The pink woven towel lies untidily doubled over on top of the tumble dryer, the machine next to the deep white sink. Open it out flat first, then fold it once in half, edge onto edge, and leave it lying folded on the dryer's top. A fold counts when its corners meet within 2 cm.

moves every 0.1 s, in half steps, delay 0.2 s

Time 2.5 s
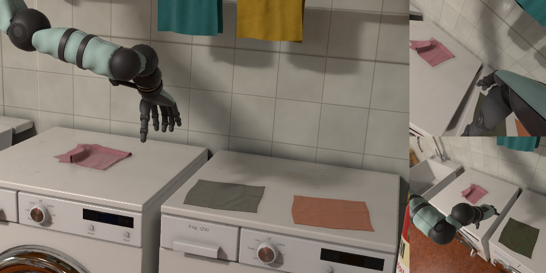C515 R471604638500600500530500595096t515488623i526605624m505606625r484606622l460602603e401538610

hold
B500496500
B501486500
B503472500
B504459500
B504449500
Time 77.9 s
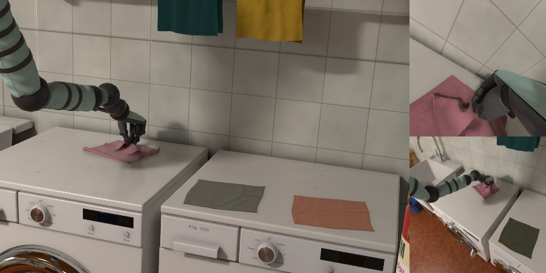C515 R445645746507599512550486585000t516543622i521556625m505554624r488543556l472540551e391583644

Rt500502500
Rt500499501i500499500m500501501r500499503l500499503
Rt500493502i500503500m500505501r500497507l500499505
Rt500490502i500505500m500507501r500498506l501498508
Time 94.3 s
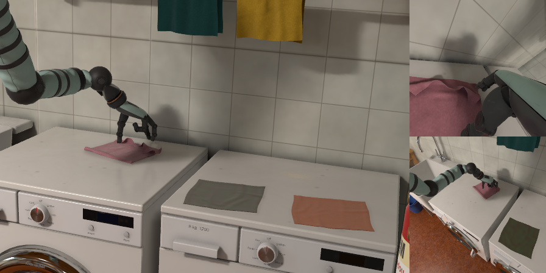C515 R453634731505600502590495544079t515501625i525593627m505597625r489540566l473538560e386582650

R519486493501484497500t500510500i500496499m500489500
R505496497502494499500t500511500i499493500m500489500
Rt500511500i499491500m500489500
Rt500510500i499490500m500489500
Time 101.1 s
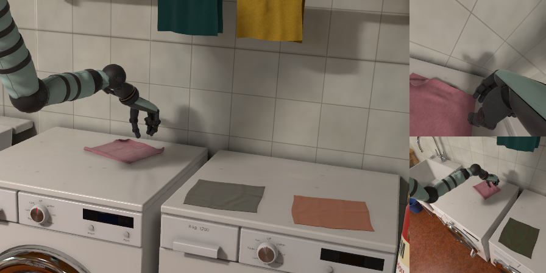C515 R458632732506600505576492564023t515526625i522564626m505564626r489540566l473538559e390584643

Rt501505499i500496499m500496499r500500499l500500499
R492500506500494500500t500502500i500497500m500497500r500499500l500500501
R477502517502478499500t500503500i500498500r500499500
R466506525504468498500t500503500i500499500r500500501l500500501
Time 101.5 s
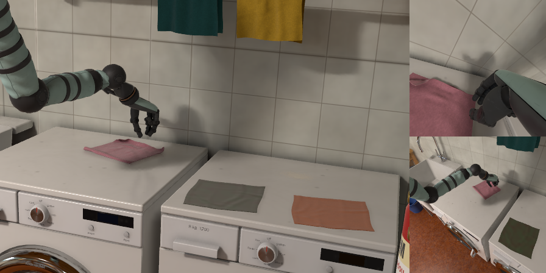C515 R457632733506600505575492566012t515532624i521559625m505559625r489540566l473538559e390584643

R464508526505466497500t500504499i500497499m500497499r500501499l500500499
R463504528506464499500t500500501i500499500m500499500r500501500l500500499
R463506528506464499500t500500501
R463506528506464499500t500503499i500499500m500498499r500500499
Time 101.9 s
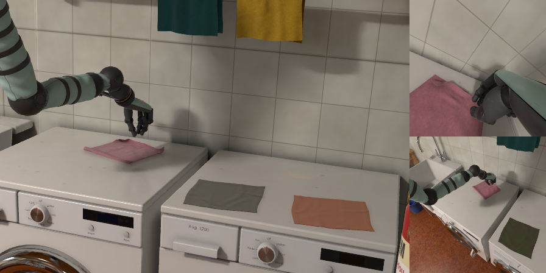C515 R449633739506599510556489582007t515535624i521557625m505557625r489540566l473538559e390585639

R463506528504464500500t500502500i500499500m500499500r500499500
R463506528504464498500t500503499m500499500
R463506528505464497500t500506498i500498499m500498499r500500499l500500499
R465510527506466499500t500502500i500498500m500498500r500501500l500500501
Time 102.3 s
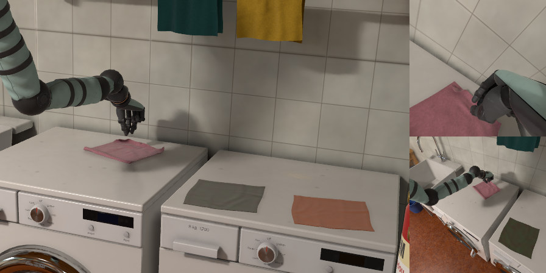C515 R441634746504599514531485594005t515537624i521557625m505556625r489540566l473538559e393584640

R468516526504468500500t500502501i500496501m500496501l500500501
R476526519504474500500i500497501m500497501r500500501
R487542509t500503501i500496500m500496500
R496548502t500503499i500496499m500498499
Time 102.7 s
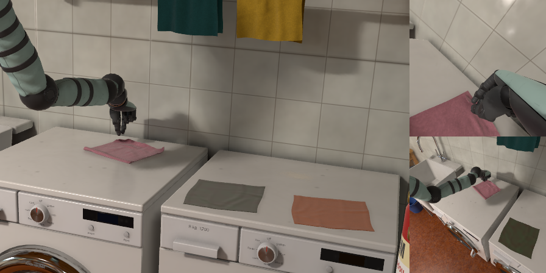C515 R434638751502598518508482598000t515540624i521554626m505553626r489540566l473538560e397581644

R498538501t501508497i500494498m500496498r500500498l500500498
R502522499500500500500t501511496i499493498m500495498r500500497l500500497
R500510500t501505499i500497499m500498500r500500497
Rt501507498i500494498m500497499r500500497l500500498
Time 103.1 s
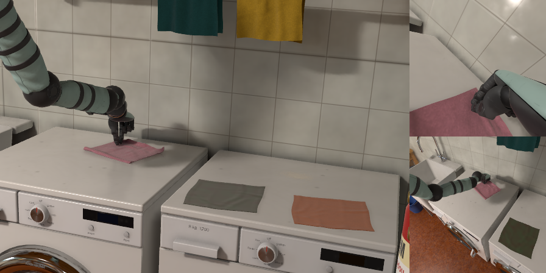C515 R433646751501598519507481598000t515542624i521552626m505550625r489540564l473538558e398580646

Rt501512496i499492497m500495497r500500497l500500498
Ri499493497m500494497r500500497l500500498
R500502500498500501500t502512496i500494498m500496498
R499502503494500501500t501505498i500502501m500501500r500500502l500500501
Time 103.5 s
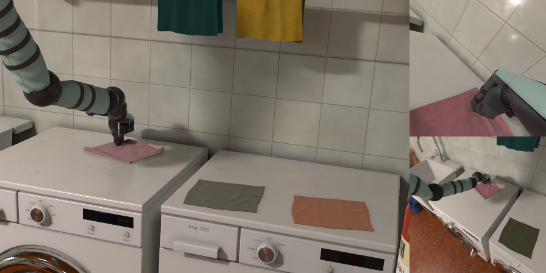C515 R433646752501598518507481598000t514542624i521549625m505548624r489540560l473538555e398580646

R500502504491500500500t501502499i500502500m500503500r500500505l500500504
R499502507491500500500t501495500i500504500m500508501r500500506l500500504
R500502509491500500500t501498500i500502499m500504500l500500503
R499502507t501495500i501506500m500505501
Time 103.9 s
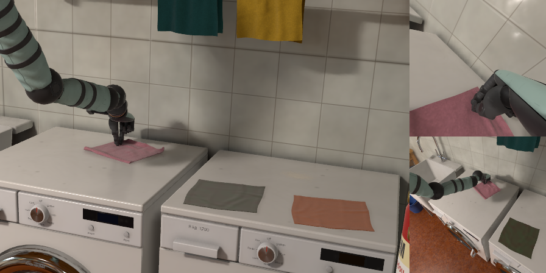C515 R433646753501599512507488599000t514539624i521551626m505554625r489540565l473538559e399578649

R500502504496500500500t501498500i500504499m500501500
R501502506496500500500t500495500i501507500m500504500
R500500509i500503500m500502500
R500502504498500501500t500492500i501506500m500505500
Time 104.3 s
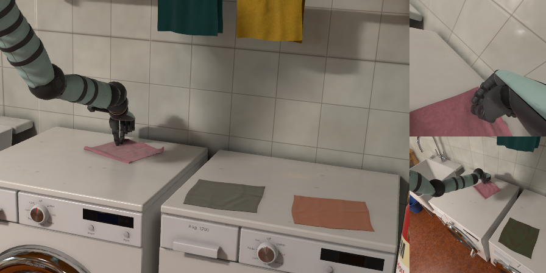C515 R433646754501600509507491599006t515536624i521557625m505557625r489540566l473538559e400576652

R500502504498500501500t500495501i500503500m500503500
R501502506497500499500t501491501i501505500m500506500
R498502505497500499500t500494501i500503500m500503500
R498502505498500501500t500491500i501505500m500505500
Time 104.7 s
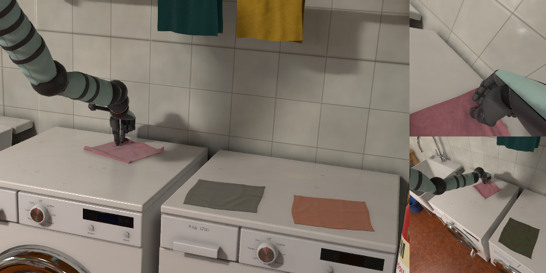C515 R434646756501600507507493600017t515530624i522562625m505563625r489540566l473538559e401574654

R500502504498500501500t500494500i500503500m500502500
R500502504t500491500i500505500m500505500
R500502504t500494500i500503500m500503500
R500502504t500492500i500505500m500506500
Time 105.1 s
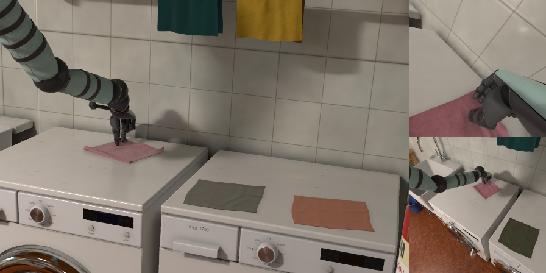C515 R434646757500600506507494600027t515525624i522566625m505566625r489540566l473538559e401572656

R500502504498500501500m500504500
R500502504t500491500i501506500m500506500
R500502504t500489500i501508500m500507500
Rt500488500i501508500m500508500
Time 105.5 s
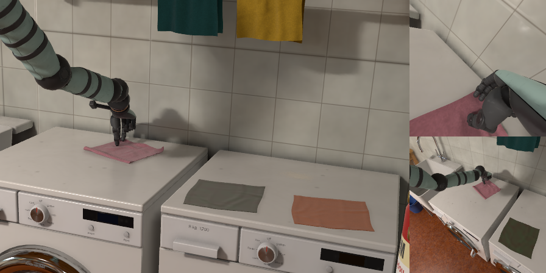C515 R434646758500600505507495600042t515516624i523573625m505573625r489540566l473538559e402571658

Rt500490500
hold
Rt500497500i500501500
Rt500499500
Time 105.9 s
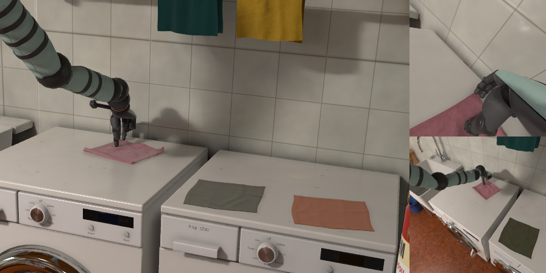C515 R434646758500600505507495600058t515507624i523580625m505580625r489540566l473538559e402570658

Rt500508501i500498500m500497500r500500499l500500499
Rt500513500i500495500m500495499r500500497l500500498
Rt501515500i500494500m500494499l500500497
Ri500495500r500500497
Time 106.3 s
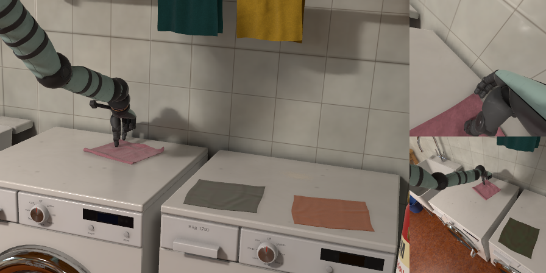C515 R434646758500600505507495600047t515514624i523577625m505576625r489540564l473538558e402570658

R500494500i500496500m500497500r500500497l500500498
R500476500t500502500i500497500m500497500l500500498
R503460496502502499500i500499500m500498500
R504454491500506500500t499497500i500503500m500502500r500500501l500500501
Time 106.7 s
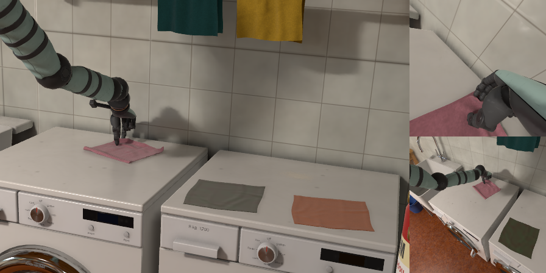C515 R434644758500600505507495600035t516522624i523572625m505573624r489540561l473538556e402571657

R506460481500514500500t499496500i500504500m500504501r500500504l500500504
R512470471502524499500t500494500i501506500m500506501r500500505l500500504
R512482462504532498500t500497500i500502500m500503500l500500503
R514484461504536498500i500501500m500501500
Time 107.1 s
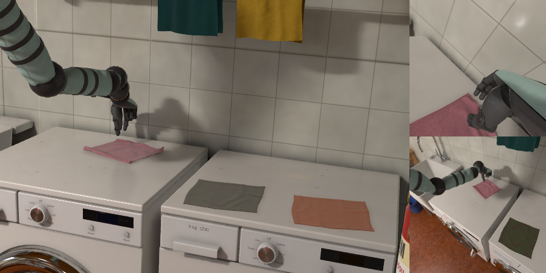C515 R436635753501600506521494598045t515517624i523577625m505577625r489540565l473537559e398578651

R514484459502536499500t500502500m500499500
R516484458502536499500t500507500i500498500m500497500r500500499l500500499
R511488465502530499500t500502500m500498500r500499500l500501500
R505496484t500503500i500498500r500500499l500500499
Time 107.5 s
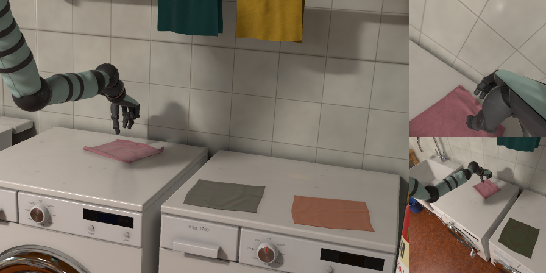C515 R439631745503600508544492589042t515519624i523576625m505576625r489540566l473537559e390585642

Rt500498500r500500501l500500501
R503500501
hold
R513496491504498498500t500496500i500503500m500503500
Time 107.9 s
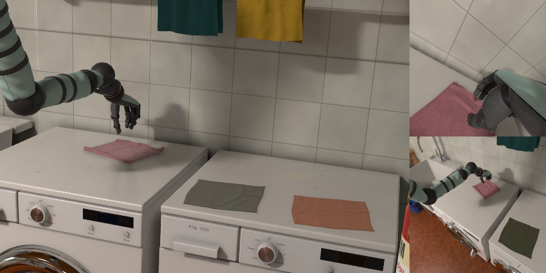C515 R440631743504600508549491587040t515520624i523575625m505575625r489540566l473538560e388585640

R539490471509494495500t500494500i501506500m500506500
R559488453514490493500t500497500i500503500m500503500
R566488450516488492500t500495500i500504500m500504500
R566494450516488492500t500498500i500502500m500502500
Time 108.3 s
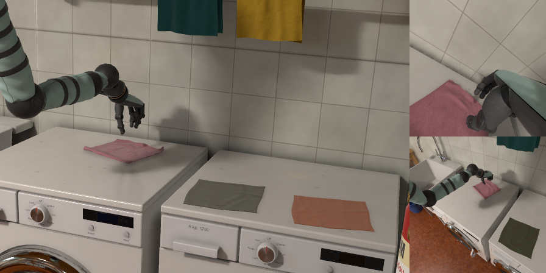C515 R447629737507599514545484588049t515515624i523579625m505579625r489540566l473538560e390587635

R569498450519488493500t500495500i500505500m500505500
R571508450520488494500t500498500i500502500m500501500
R571514450520488494500t500495500i500504500m500504500
R570518452520488494500t500498500i500502500m500501500
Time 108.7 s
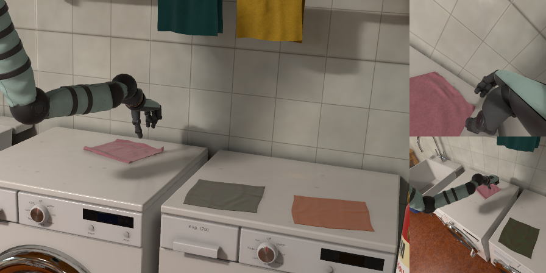C515 R465629725511595530534468588057t515511624i524583625m505583625r489540566l473538560e396588627

R568520453518488495500t500495500i500505500m500505500
R567518456517488493500t500499500i500502500m500502500
R567518456517488493500t500496500i500504500m500505500
R553516463514490497500t500493500i501506500m500506500
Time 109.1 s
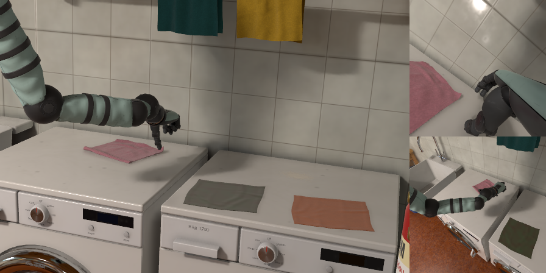C515 R478632717512590543525456586064t515507624i524587625m505587625r489540566l473538560e408584624

R527506482508496498500t500490500i501509500m500509500
R504502495t500489500i501509500m500511500
Rt500489500i501511500m500511500
Rt500490499m500510500
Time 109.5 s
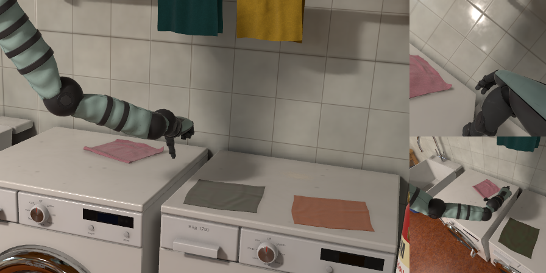C515 R485634712512586549521449584087t515496624i525597625m505598625r489540566l473538560e417580623

Ri501505499
Ri500502499
hold
hold
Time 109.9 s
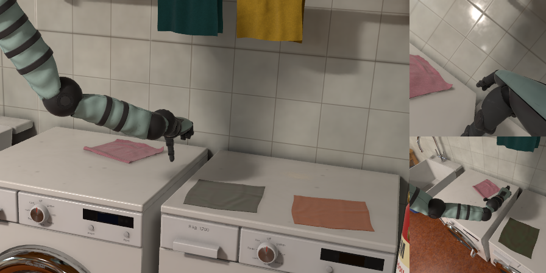C515 R485634712512586549521449584096t515488623i526602625m505606625r489540566l473538560e416580623

hold
hold
hold
hold
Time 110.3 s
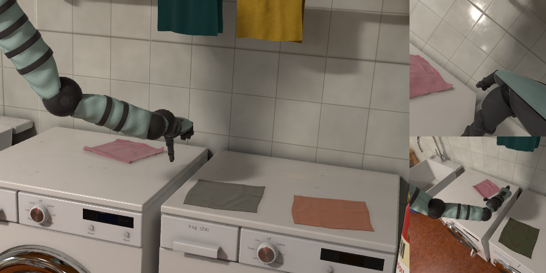C515 R485634712512586549521449584096t515488623i526601626m505606625r489540566l473538560e416580623

hold
hold
hold
hold
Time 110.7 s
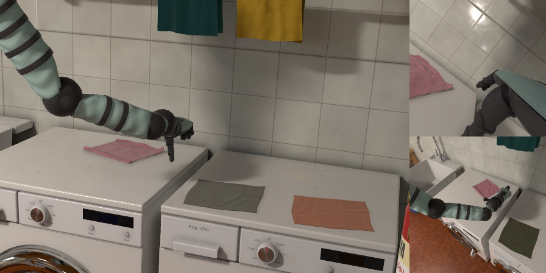C515 R485634712512586549521449584096t515488623i526601626m505606625r489540566l473538560e416580623

hold
hold
hold
hold
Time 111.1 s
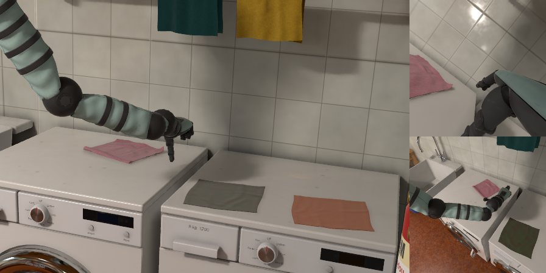C515 R485634712512586549521449584096t515488623i526601626m505606625r489540566l473538560e416580623

hold
hold
hold
hold
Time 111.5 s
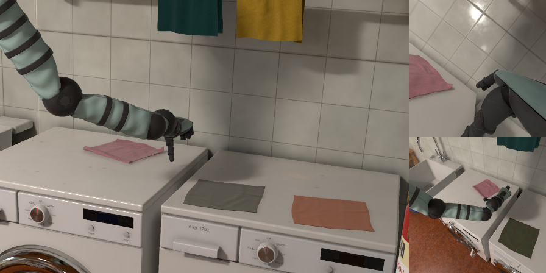C515 R485634712512586549521449584096t515488623i526601626m505606625r489540566l473538560e416580623

hold
hold
hold
hold
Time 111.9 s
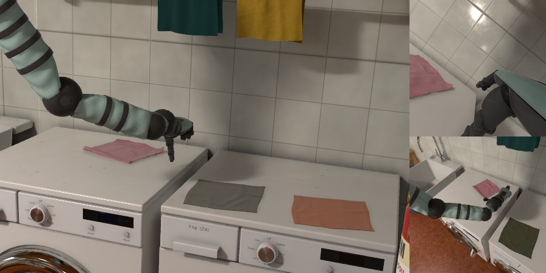C515 R485634712512586549521449584096t515488623i526601626m505606625r489540566l473538560e416580623

hold
hold
hold
hold
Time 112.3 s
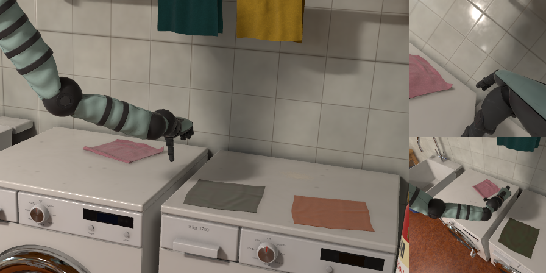C515 R485634712512586549521449584096t515488623i526601626m505606625r489540566l473538560e416580623

hold
hold
hold
hold
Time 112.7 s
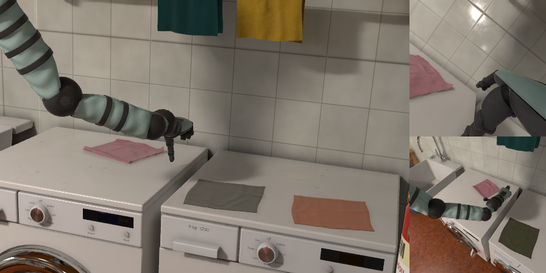C515 R485634712512586549521449584096t515488623i526601626m505606625r489540566l473538560e416580623

hold
hold
hold
hold
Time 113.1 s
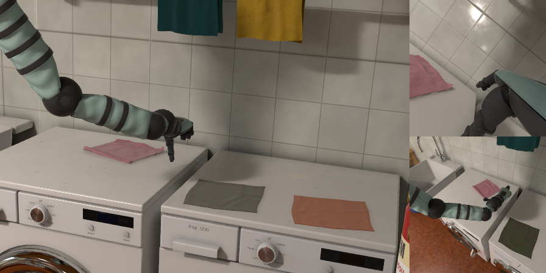C515 R485634712512586549521449584096t515488623i526601626m505606625r489540566l473538560e416580623

hold
hold
hold
hold
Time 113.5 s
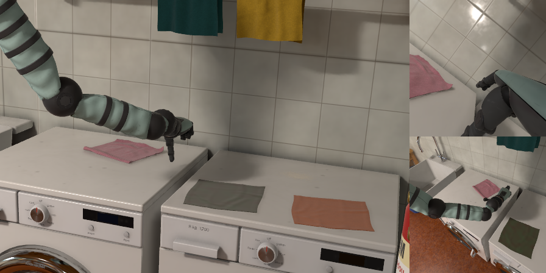C515 R485634712512586549521449584096t515488623i526601626m505606625r489540566l473538560e416580623

hold
hold
hold
hold
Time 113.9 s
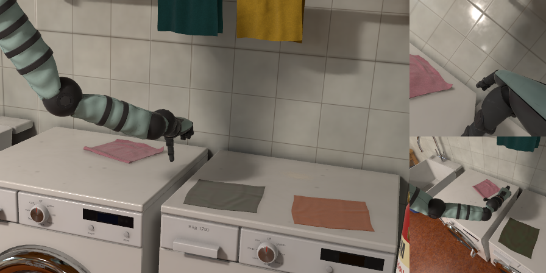C515 R485634712512586549521449584096t515488623i526601626m505606625r489540566l473538560e416580623

hold
hold
hold
hold
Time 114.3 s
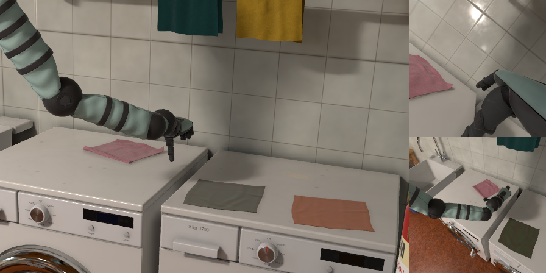C515 R485634712512586549521449584096t515488623i526601626m505606625r489540566l473538560e416580623

hold
hold
hold
hold
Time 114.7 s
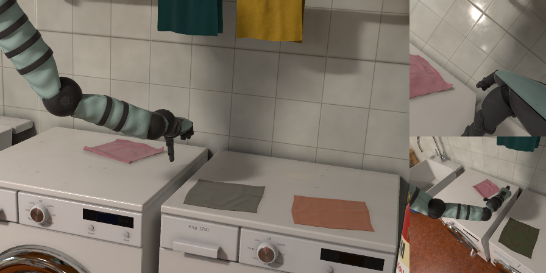C515 R485634712512586549521449584096t515488623i525601626m505606625r489540566l473538560e416580623

hold
hold
hold
hold
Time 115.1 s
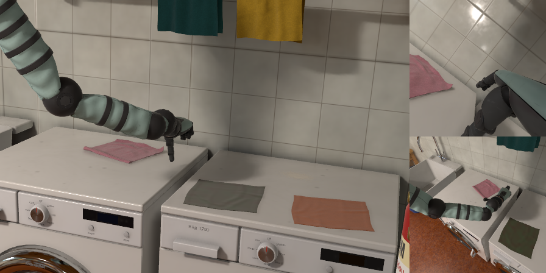C515 R485634712512586549521449584096t515488623i526601626m505606625r489540566l473538560e416580623

hold
hold
hold
hold
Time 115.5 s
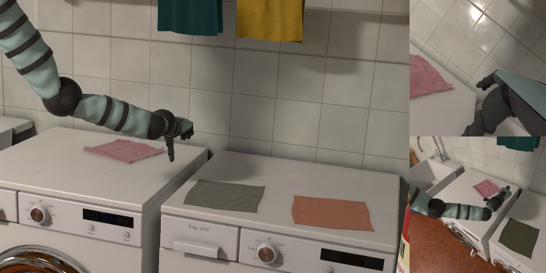C515 R485634712512586549521449584096t515488623i525601626m505606625r489540566l473538560e416580623

hold
hold
hold
hold
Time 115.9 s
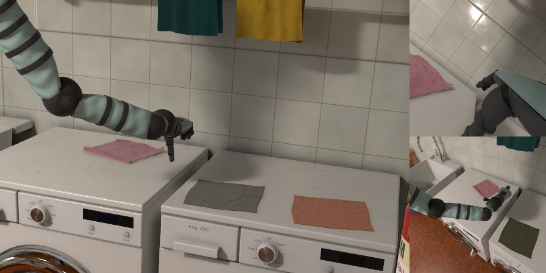C515 R485634712512586549521449584096t515488623i526601626m505606625r489540566l473538560e416580623

hold
hold
hold
hold
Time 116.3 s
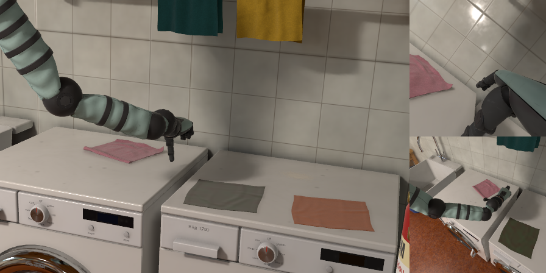C515 R485634712512586549521449584096t515488623i525601626m505606625r489540566l473538560e416580623

hold
hold
hold
hold
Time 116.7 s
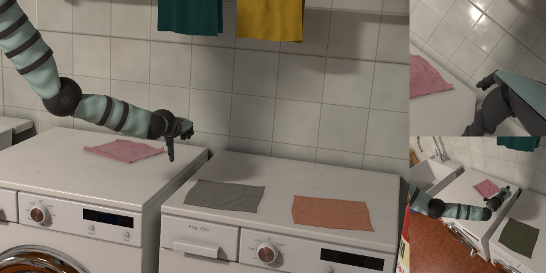C515 R485634712512586549521449584096t515488623i526601626m505606625r489540566l473538560e416580623

hold
hold
R494474488494502501500
R489448474488504504500
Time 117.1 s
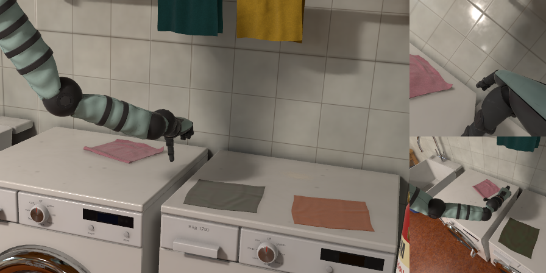C515 R485634712512586549521449584096t515488623i526601626m505606625r489540566l473538560e416580623

R485436467487504505500
R486428464484504504500
R482422462482506505500
R482420462483506507500
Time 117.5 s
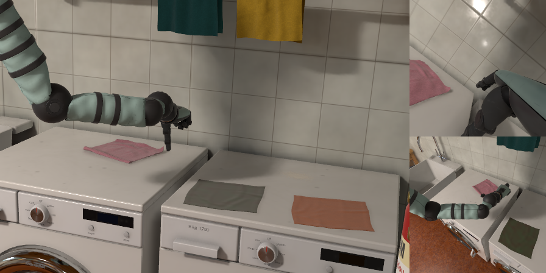C515 R482621705511591539525459588096t515488623i525601626m505606625r489540566l473538560e410584619

R487438471487504505500
R495472487492502502500
R497496499
hold
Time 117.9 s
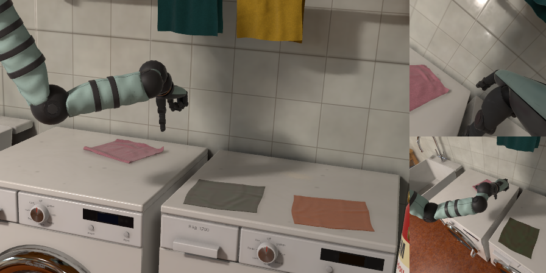C515 R479609698510595530530469590096t515488623i525601626m505606625r489540566l473538560e411584618

hold
R500500500
hold
hold
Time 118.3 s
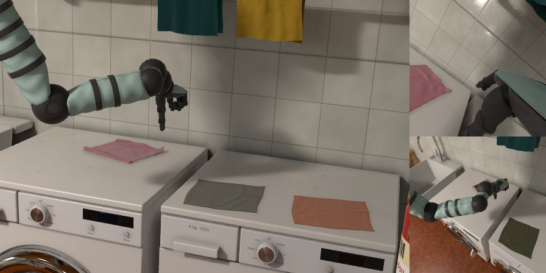C515 R479608698510595530529469590096t515488623i525601626m505606625r489540566l473538560e411584618

hold
hold
hold
hold
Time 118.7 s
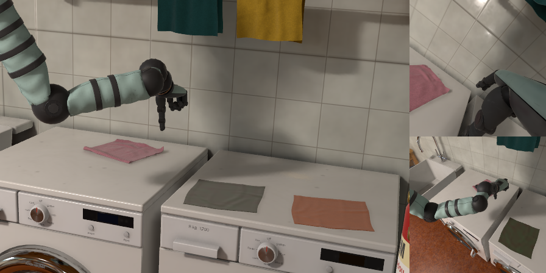C515 R479608698510595530529469590096t515488623i525601626m505606625r489540566l473538560e411584618

hold
hold
hold
hold
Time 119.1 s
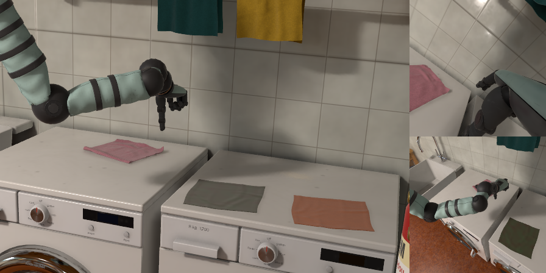C515 R479608698510595530529469590096t515488623i525601626m505606625r489540566l473538560e411584618

hold
hold
hold
hold
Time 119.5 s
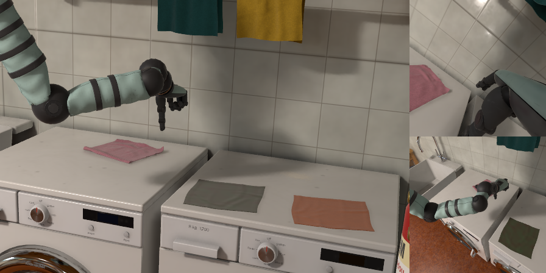C515 R479608698510595530529469590096t515488623i525601626m505606625r489540566l473538560e411584618

hold
hold
hold
